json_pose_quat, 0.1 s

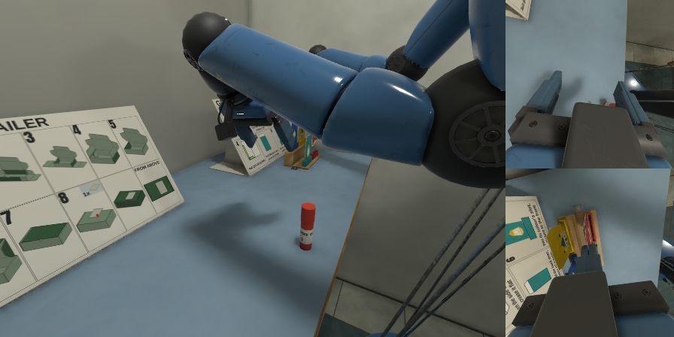R 595 -396 183, 4 -15 -99, -98 -22 0, 0. L 432 97 203, 3 -64 -77, -98 -15 9, 85. Base. Camera 126 468 321, 65 -68 -35, -73 -69 -2
{"right": {"position": [0.595, -0.396, 0.183], "rotation": [0.049, 0.779, -0.623, 0.062], "gripper": 0.000}, "left": {"position": [0.432, 0.097, 0.203], "rotation": [0.254, 0.723, -0.600, 0.230], "gripper": 0.085}, "base": [0.000, 0.000, 0.000]}

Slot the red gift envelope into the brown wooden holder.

{"right": {"position": [0.594, -0.395, 0.172]}, "left": {"position": [0.432, 0.097, 0.202], "rotation": [0.253, 0.722, -0.601, 0.231]}}
